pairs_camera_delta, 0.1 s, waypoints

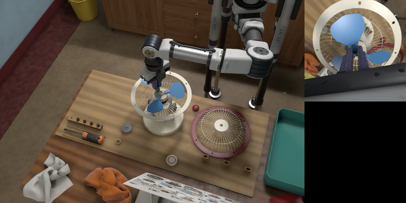R 19 -67 1321, 8 56 82, 77 -56 31, 13. Base. Camera 1297, -8 -56 -83

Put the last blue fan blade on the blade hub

position x=+0 y=+3 z=+4 rotation rx=+0.0 ry=+0.0 rz=-0.1 grip=-3 | base forward=+0 left=+0 turn_left=+0.0
